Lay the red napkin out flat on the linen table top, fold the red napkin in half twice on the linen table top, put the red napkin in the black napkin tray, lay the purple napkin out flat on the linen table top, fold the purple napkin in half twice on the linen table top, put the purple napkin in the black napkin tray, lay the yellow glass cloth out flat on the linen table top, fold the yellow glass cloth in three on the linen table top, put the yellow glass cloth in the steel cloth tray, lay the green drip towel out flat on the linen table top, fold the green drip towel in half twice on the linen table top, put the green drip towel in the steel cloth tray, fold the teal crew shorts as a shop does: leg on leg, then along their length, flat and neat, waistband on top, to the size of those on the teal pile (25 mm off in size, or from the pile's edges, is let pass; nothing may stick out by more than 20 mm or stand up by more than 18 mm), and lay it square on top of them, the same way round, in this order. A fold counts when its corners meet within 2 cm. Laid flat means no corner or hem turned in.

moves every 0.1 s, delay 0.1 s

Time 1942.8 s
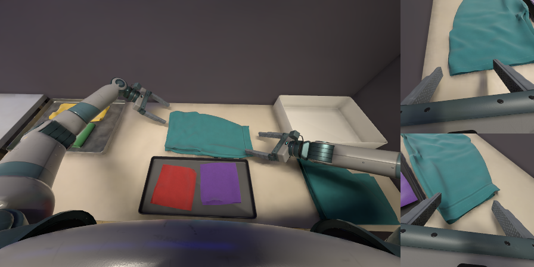C556 R564656345441562553567500575120e661570264 L450656393574567498497500400120e377600313

hold
hold
R498494502498502499503e499501503 L499496496498498502503e496493500
R495488506496504498493 L500492492496495504494
R490480511492507497500 L500486486493490507500
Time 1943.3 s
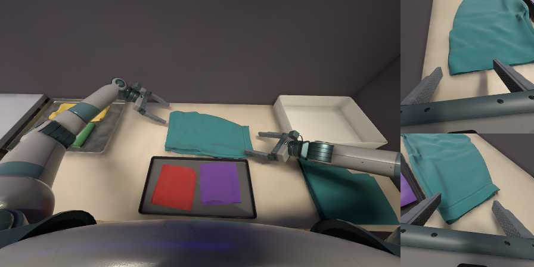C556 R564656346442562553567500574123e661571265 L450656393574567498498500400123e377599312

R485475514489509496496 L501483481491486509495
R481473516486510495500 L502482478490484511500
R479474516486510495495 L503482477489484511495
R477475517486510494500 L504483477489484511500
R475477517486510494496 L504484477488483511496
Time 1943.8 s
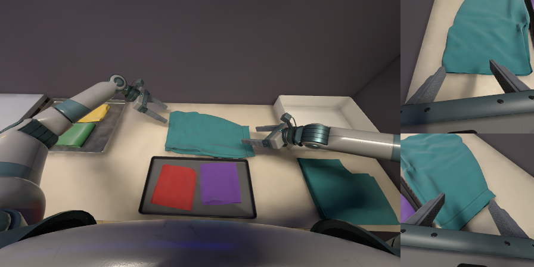C556 R559647352451572549576507565104e658568275 L451650386565576502517489402104e368592309

R473479518486510494500 L504486477488483511500
R471482517485511494495 L504488477488483511495
R470485518486511494500 L505490477488483511500
R468488517486511495496 L505492477488484512496
R467491518486511495500 L505494478488484512500
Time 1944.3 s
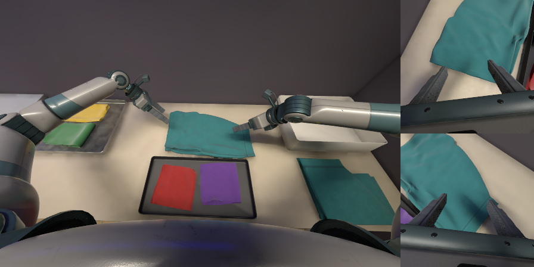C556 R548639359465585539585512551095e647564297 L453645377551586503543478412095e365585308

R465494519486511495496 L506496478489483512495
R462497520487511494500 L507497479490482510500
R458499521489510493496 L508499478492481509495
R454501522491510493500 L509500479493480509500
R450502523492511493496 L509502479495479509495e508497509
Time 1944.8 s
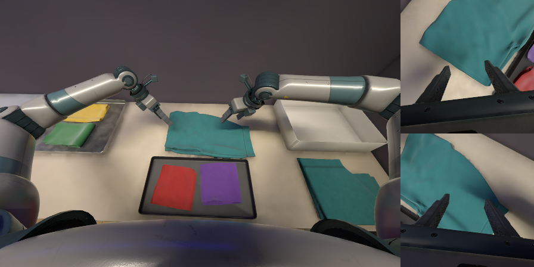C556 R533637368477594526593513534083e627561319 L456644368536593501567474430081e367582312

R446504524492511493500 L510503480495479509500
R444507525492511493497 L511504481496480508496
R442509524493510494500 L512505481496481507500
R442511523493509494497 L512506482496481507496
R443512521494509494500 L512507482496482507500
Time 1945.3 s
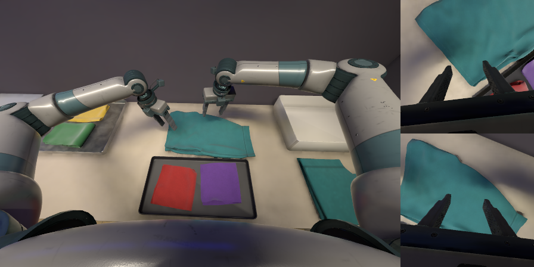C556 R511640378490598516598507518076e597561336 L460645360524597503587480454072e370582315

R444514520494509494497 L512508483496483507497
R444515520494509495500 L512508485496483507500
R444516520495508495497 L512509486496484507496
R446516519495507495500 L512510486496485506500
R448517517496507496500 L512510487497486506500
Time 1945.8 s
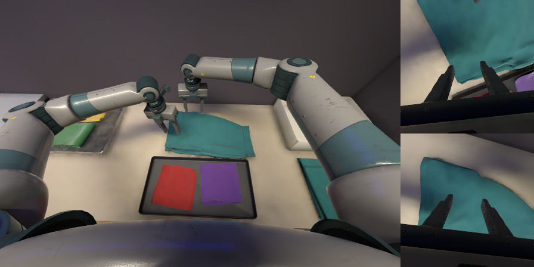C556 R485647388501600506600499504067e555566342 L465650353513599502597488481061e379586320

R455515515497506496500 L510509488497488505500
R463513512498505497500 L509507491498490504500
R476509508499503498500 L506505494499493503500
L504502496499496502503
L502500498500499501500
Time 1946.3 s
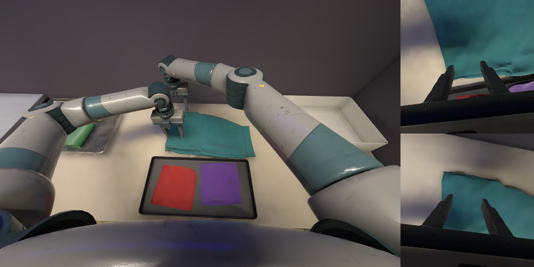C556 R469652393506600500600494497067e529569337 L469653350507600500600493496061e384589322

L502499499500500500496
L501499499
hold
hold
hold
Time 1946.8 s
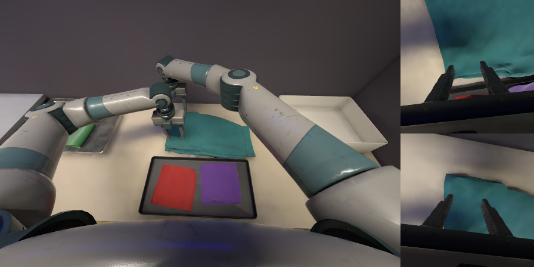C556 R468653394506600500600494497067e526570336 L469653350507600500600493497060e384589323

hold
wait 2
L501499499
R503498497 L502499499
hold
hold
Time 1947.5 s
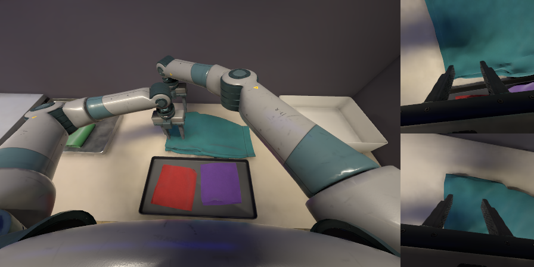C556 R468653394506600501600494497067e527570337 L469653350507600500600493497060e384589323

hold
R501498498
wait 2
B500504500
B500515500
B500526500
